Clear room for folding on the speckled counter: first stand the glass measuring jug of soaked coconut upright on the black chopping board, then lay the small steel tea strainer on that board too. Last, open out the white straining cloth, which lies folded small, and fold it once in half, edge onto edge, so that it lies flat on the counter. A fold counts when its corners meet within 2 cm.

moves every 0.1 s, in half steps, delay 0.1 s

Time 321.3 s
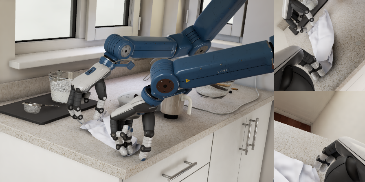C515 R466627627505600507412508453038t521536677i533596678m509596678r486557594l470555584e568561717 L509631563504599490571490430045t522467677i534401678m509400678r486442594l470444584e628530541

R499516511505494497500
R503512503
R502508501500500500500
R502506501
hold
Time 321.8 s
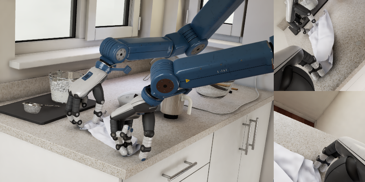C515 R465631629508599510414512450038t521536677i533595678m509596678r486557594l470555584e565559716 L509631563504599490571490430045t522467677i534401678m509400678r486442594l470444584e628530541

R495502505
R485502508i500502500
R478502510
R476500510i501504501 Li500498500
R476500510i501505501
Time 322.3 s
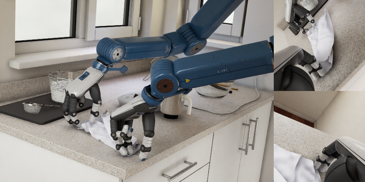C515 R461632630508599510414512450037t521536677i533593677m509596678r486557594l470555584e563559716 L509631563504599489571490430045t522467677i534401678m509400678r486442594l470444584e628530541

R476500510i501506502
R476500510i500506502
R478500510i500507502
R480502509
R480502509i500507501
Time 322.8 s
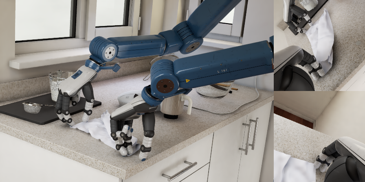C515 R455631632508599510414512450038t521536677i534594678m509596678r486557594l470555584e559557715 L509631563504599489571490430045t522467677i534401678m509400678r486442594l470444584e628530541

R487502507
hold
Ri500506501 Li501498501
hold
hold
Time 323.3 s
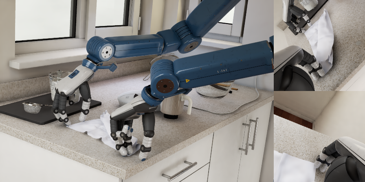C515 R452631633508599510414512450038t521536677i533596678m509596678r486557594l470555584e558556714 L509631563504599489571490430045t522467677i534401678m509400678r486442594l470444584e628530541

Ri501506501 Li500498501
hold
Ri501506502
hold
hold
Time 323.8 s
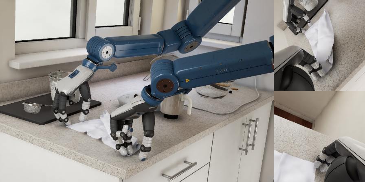C515 R452631633508599510414512450038t521536677i534596678m509596678r486557594l470555584e558556714 L509631563504599489571490430045t522467677i534401678m509400678r486442594l470444584e628530541

hold
hold
Ri500507501
Li500497500
hold
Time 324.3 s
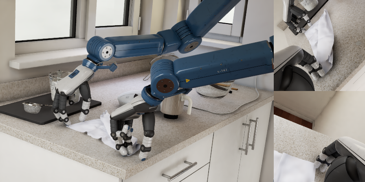C515 R452631633507599510414511450038t521536677i534596678m509596678r486557594l470555584e558556714 L509631563504599490571490430045t522467677i534401678m509400678r486442594l470444584e628530541

hold
Ri501507501 Li500498500
hold
hold
hold
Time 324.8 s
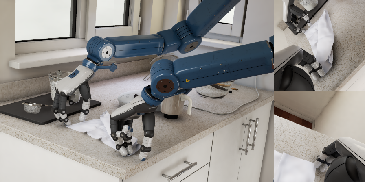C515 R452631633508599510414512450038t521536677i534596678m509596678r486557594l470555584e558556714 L509631563504599489571490430045t522467677i534401678m509400678r486442594l470444584e628530541

hold
hold
R502498501 L506482499t500498500i500500501m500502500
R504494501 L508466500500496500500t500495500i500504500m500505500
R506488499 L505466503500484502500m500505500
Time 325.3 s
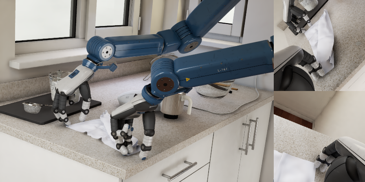C515 R452631633508599510414512450040t521536677i534598678m509596678r486557594l470555584e558556714 L509629562504599489571490430043t522466677i534400678m509402678r486442594l470444584e629529540

R507486496500498500500 L506478507500472502500t500495500i500506500m500505500
R509486496497494503500i500497499 L505488511502466501500t500498500i500501500m500501500r500500499
R511490495495492503500i499494499 L503492514503464503500t500495499i500503499m500502499r500500496l500500497
R513494493493490504500 L503496514501466504500t499500500i500501500m500501500r500501500l500500501
R511498493493490504500 L503496512501466504500t500498500i500502500m500502500r500501500l501500500e511516501
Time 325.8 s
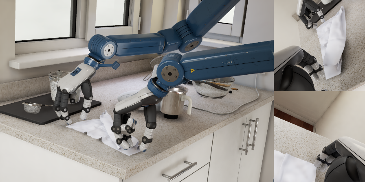C515 R454629631506600508416509446039t521536677i534598678m509596678r486557594l470555584e559556716 L509626565505600492588492452030t522459676i534407677m509407677r486443592l470444583e634529531

R511500495493490504500i500499500 L503496512501466504500t500501500i500499500m500500501r500500502l500500502e510522508
R511498493493490504500 L505498513501466504500i500500501e506518509
R511498493493492504500 L503498512501466504500i500500501m500499500
R509502496495492503500 L503498512501466504500i500501500
R508504498495494503500 L503498514501466504500l501500500
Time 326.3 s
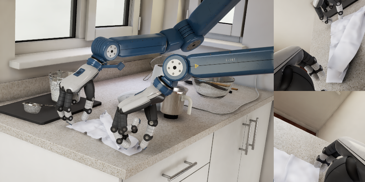C515 R456629629501600502421503438039t521536677i534596678m509596678r486557594l470555584e561555719 L509625568504600495598495483031t522460676i534407679m509407678r486443594l469444585e638533529

R506502499496496501500 L503498514501466504500
R506502499498498500500 L503496514500466502500
R504502499498498500500 L503498514500466502500
R504504499 L503498514500466502500e489512532
R502504500 L505498513500466502500
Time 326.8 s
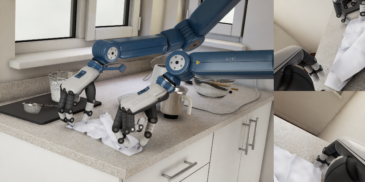C515 R456631629500600500424500435039t521536677i534596678m509596678r486557594l470555584e562555720 L509625571502600498599498515031t522460676i534408678m509407678r486443594l470444585e640539534

R504502499 L503496512500466502500
R504502501 L503498512500466502500
R504502501 L503498514499468502500
R502502500 L505498511499472502500
L504500507498484500500
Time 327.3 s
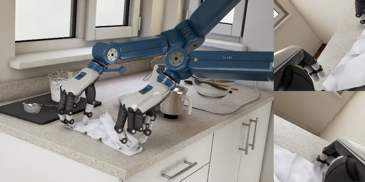C515 R456632628500600500424500435039t521536677i534596678m509596678r486557594l470555584e562555720 L509625574500600500589500545031t522460676i534408678m509407678r486443594l470444585e639544541

Rt500501500
L502498501500500498500
hold
R504504501
Rt500502500
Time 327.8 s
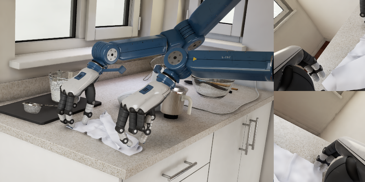C515 R456632628501600500424500435039t521536677i533596678m509596678r486557594l470555584e562555720 L509625575500600500587500549031t522460676i534408678m509407678r486443594l470444585e638544544

hold
hold
L502500500
Ri500501500
Rt501502500
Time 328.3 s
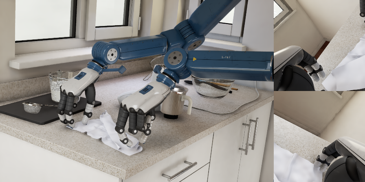C515 R456632628501600500424500435039t521536677i533596678m509596678r486557594l470555584e562555720 L509625575500600500587500549031t522460676i534408678m509407678r486443594l470444585e638544544

Ri501501500
hold
hold
R502504501502500500500t500504500i500499500m500498500 Lt500499500i500502500m500502500
Rt500506500i499495500m500495500 Lt500496500i500506500m500506500
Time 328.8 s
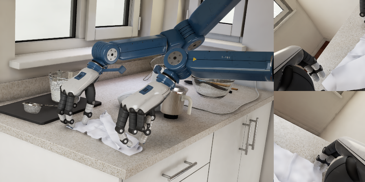C515 R456632628501600500424501435038t521537677i534596678m509596678r486557594l470555584e561555720 L509625574500600500587500549031t522460676i534408678m509407678r486443594l470444585e638544544

R502504501502500500500t500506500 Lt500492500i500509500m500509500
Rt500506500i500496500m500495500 Lt500490500m500510500
Rt500506499i500496500m500495500 Lt500491501i500505500m500505500
R505504503t500506499i500496500m500495500 Lt500497500i500504500m500504500
Rt500506499i500496500m500495500 Lt500501500i500501500m500501500
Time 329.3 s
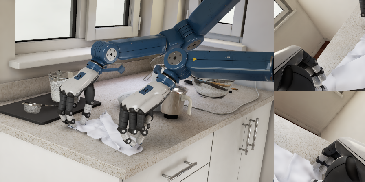C515 R456632628501600501424502435023t521545677i534589678m509588678r486557594l470555584e561555719 L509625574500600500587500549009t522448677i534418678m509418678r486443594l470444585e638544544

Ri500496500m500495500 Lt500497499i500503499m500504499r500500499l500500499
Rt500503500i500496500m500495500 Lt500499500i500501500m500501500r500500501l500501500
Rt500503500i500496500m500495500 Li500501500m500501500r500499500l501500500
Rt500503500i500496500m500495500 Lt500496499i499503499m500502499r500500498l501500498
Rt500504500i500496500m500495500 Lt499500500i500501500m500499500r500500499l501500500
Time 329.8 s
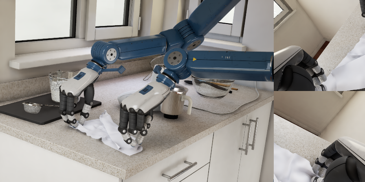C515 R456632628501600501424501435010t522550676i534583678m508580678r486557594l470555584e561555719 L509625574500600500587500549005t522447676i534420678m509421678r486443594l470445585e638544544

Ri500496500m500495500 Li500499500r500500501l500500501
Rt500504500i500496500m500495500
R504496501500500500500t500505500i500496500m500495500
R504488499t500505500i500496500m500495500
R503482497499500502500t500505500i500496500
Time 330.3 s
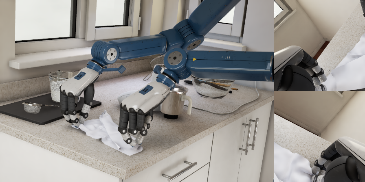C515 R456632628501600501424502435000t522554677i534577678m508573678r486557594l470555584e561555719 L509625575500600500587500549005t521447676i533420678m509420678r486443594l470444585e638544544

R503478497t499506499i500495500
R504484499t499507499i500495500
Rt500504499i499498500
Rt500508498i499498499m500495498r500500498l501500499
R502498500t500513496i498495498m500493496r500500496l501501496
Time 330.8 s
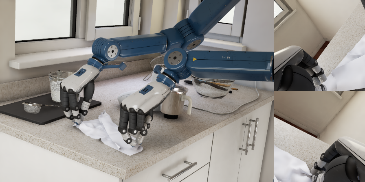C515 R456629628500600501424501435000t522556678i534573679m509572679r486557594l470555584e561555720 L509625574500600500587500549005t521447676i533420678m509420678r486443594l470444585e638544544

Rr500500496
Rr500500496l501501496
Rr500500496l501501497
R504496499r500501496l501501497
Rr500501496l500501497
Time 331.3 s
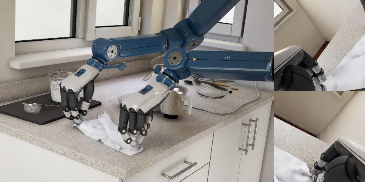C515 R456629628500600501424501435000t522557678i534573679m510572679r486557587l470557578e561555720 L509625574500600500587500549005t521447676i533420678m509420678r486443594l470444585e638544544

Rr500501496l500501497
Rr500501496l500501497
Rr500501496l500501497
hold
Rr499502498l500501499
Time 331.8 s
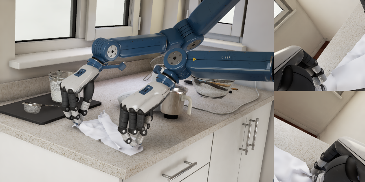C515 R456629628500600501424501435000t522557678i534573679m510572679r486559581l469559573e561555720 L509625574500600500587500549005t521447676i533420678m509420678r486443594l470444585e638544544

R502494501e492504500 L504494501e492500500
Rr499502499e491510504 Le491506496
Re491518504 L502496500e491516496
Re491522504 Le491520496
R502496501500500500500e489524505 Le491522496
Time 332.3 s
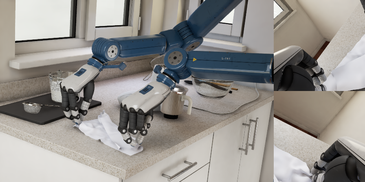C515 R456629628500600500424500435000t522557678i534573679m510572679r485561580l469560572e560557721 L509625574500600500587500549005t521447676i533420678m509420678r486443594l470444585e638547542

Re489524505 Le491522496
R504498499e488522503 L504498501e491520498
Re490516501 Le492514500
hold
hold
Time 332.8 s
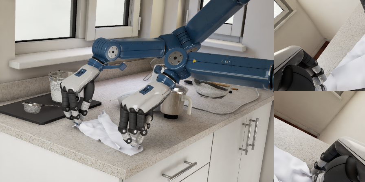C515 R456629628500600500424500435000t522557678i534573679m510572679r485561580l469560572e559563723 L509625574500600500587500549005t521447676i533420678m509420678r486443594l470444585e638553539

hold
hold
hold
hold
hold
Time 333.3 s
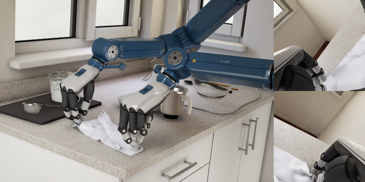C515 R456629628500600500424500435000t522557678i534573679m510572679r485561580l469560572e559563723 L509625574500600500587500549005t521447676i533420678m509420678r486443594l470444585e638553539

hold
hold
hold
hold
hold
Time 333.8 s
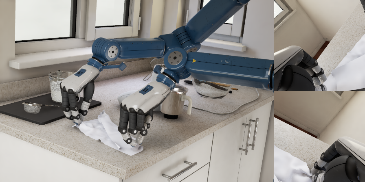C515 R456629628500600500424500435000t522557678i534573679m510572679r485561580l469560572e559563723 L509625574500600500587500549005t521447676i533420678m509420678r486443594l470444585e638553539

hold
hold
hold
hold
hold
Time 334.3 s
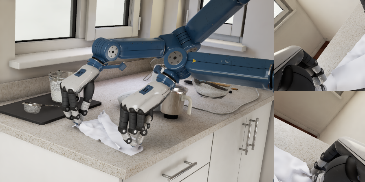C515 R456629628500600500424500435000t522557678i534573679m510572679r485561580l469560572e559563723 L509625574500600500587500549005t521447676i533420678m509420678r486443594l470444585e638553539

hold
hold
hold
hold
hold
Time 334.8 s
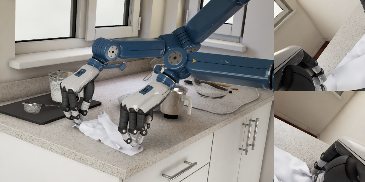C515 R456629628500600500424500435000t522557678i534573679m510572679r485561580l469560572e559563723 L509625574500600500587500549005t521447676i533420678m509420678r486443594l470444585e638553539

hold
hold
hold
hold
hold
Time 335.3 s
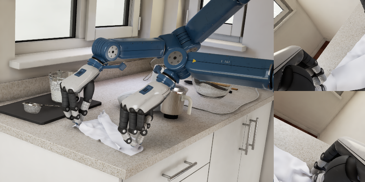C515 R456629628500600500424500435000t522557678i534573679m510572679r485561580l469560572e559563723 L509625574500600500587500549005t521447676i533420678m509420678r486443594l470444585e638553539

hold
hold
hold
hold
hold
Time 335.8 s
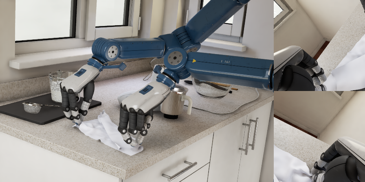C515 R456629628500600500424500435000t522557678i534573679m510572679r485561580l469560572e559563723 L509625574500600500587500549005t521447676i533420678m509420678r486443594l470444585e638553539

hold
hold
hold
hold
hold
